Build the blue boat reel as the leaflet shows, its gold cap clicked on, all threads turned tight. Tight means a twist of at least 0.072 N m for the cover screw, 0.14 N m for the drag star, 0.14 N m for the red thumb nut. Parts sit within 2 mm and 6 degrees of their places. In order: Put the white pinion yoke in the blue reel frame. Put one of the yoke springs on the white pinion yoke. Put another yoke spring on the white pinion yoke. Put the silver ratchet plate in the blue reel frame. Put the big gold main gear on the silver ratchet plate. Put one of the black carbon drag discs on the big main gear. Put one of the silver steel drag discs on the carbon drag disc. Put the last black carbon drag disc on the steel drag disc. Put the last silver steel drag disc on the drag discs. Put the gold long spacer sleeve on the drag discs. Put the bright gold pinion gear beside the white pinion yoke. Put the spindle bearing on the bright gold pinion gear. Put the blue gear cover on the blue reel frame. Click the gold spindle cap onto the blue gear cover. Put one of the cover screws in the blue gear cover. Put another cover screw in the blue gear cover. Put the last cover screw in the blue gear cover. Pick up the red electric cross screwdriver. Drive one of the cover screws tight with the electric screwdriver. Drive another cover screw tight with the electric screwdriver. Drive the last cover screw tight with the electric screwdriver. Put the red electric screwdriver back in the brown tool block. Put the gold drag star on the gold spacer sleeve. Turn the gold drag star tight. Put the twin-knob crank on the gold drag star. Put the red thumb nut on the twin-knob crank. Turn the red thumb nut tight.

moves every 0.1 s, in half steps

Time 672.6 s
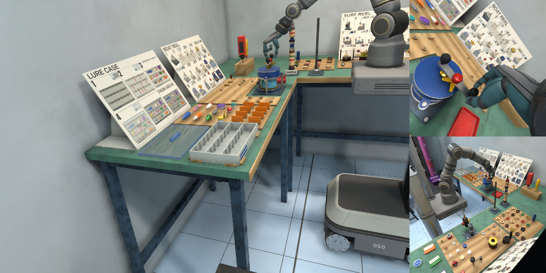C524 R576560611499600497405500532017t513517605i513556605m506538554e667476581

Rt499500500m500500505
Rm500500505
Rt500502500m500499504
R500496500m500499504
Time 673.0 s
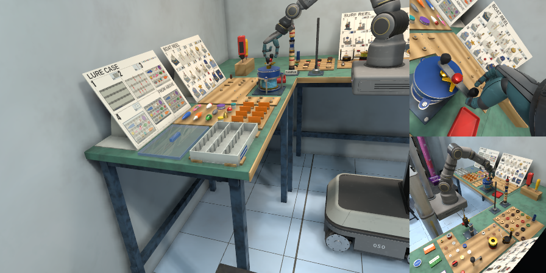C524 R576560611499600497405500532020t513517605i513560605m506538560e667476581

R498474494t500501500
R494450487500498500500
R491450477500486500500
R490466468500472500500
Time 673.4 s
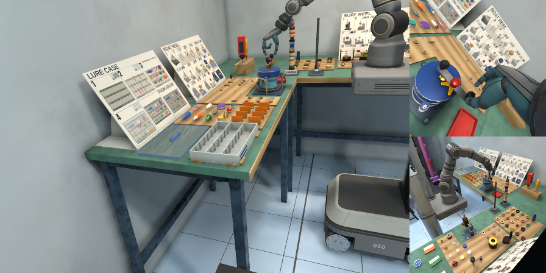C524 R575554610499600497405499530018t513518605i513560605m506537562e669475579

R489486466500460500500
R489496469500454500500
R491498472500450500500e500514536
R492500474500448500500
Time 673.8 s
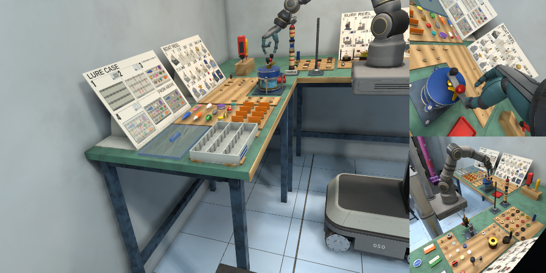C524 R574553604500600498400500508018t513518605i513560605m506537562e670476583

R491502477498448501500
R494508480498448501500
R495514486498448501500
R497522492500448500500
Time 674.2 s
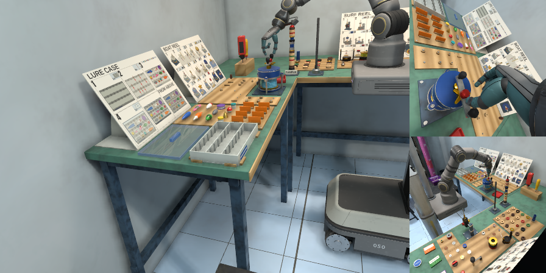C524 R573554600500600497402500480018t513518605i513560605m506537562e669480590

R499532498500458500500
R500540500500470500500
R500534500
hold
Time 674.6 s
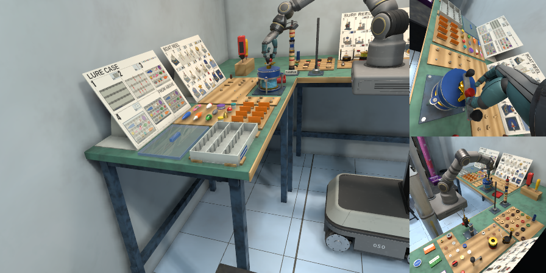C524 R573559599501600497408500462018t513518605i513560605m506537562e668485597

hold
hold
hold
R500504500
R500508500t500503500i500498500
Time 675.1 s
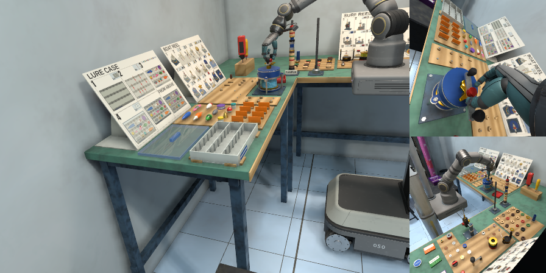C524 R573560599501600497408500461018t513518605i513560605m506537562e667485597

Rt500505500i500496500
Rt500505500
Rt500505500i500496500
Rt500505500i500496500
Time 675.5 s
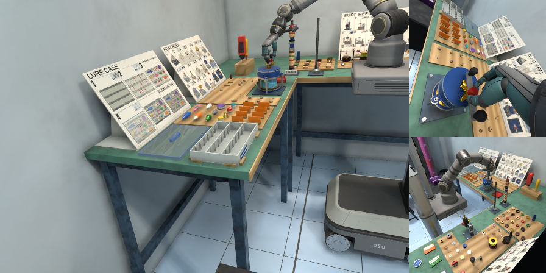C524 R573561599501600497408500461011t513523605i513556605m506537562e667486597

Ri500496500
Rt500499500i500496500
R500500500t500502499i499500500
Rt501515495i502487496m500500499
Rt503529488i504475489m500500497
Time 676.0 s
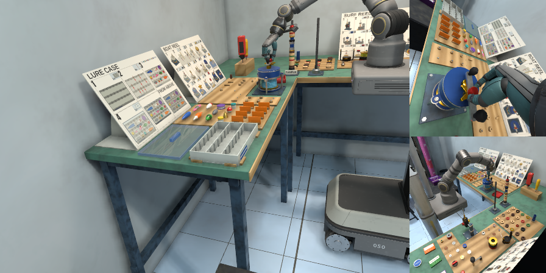C524 R573561599501600498408500461007t513525604i513553605m506537562e667486597

Rt505536481i507467481
Rt504532485i506470484m500500497
Rt504534482i506468481m500500497
Rt504531485i506471484
Rt504529486i506473486m500500497
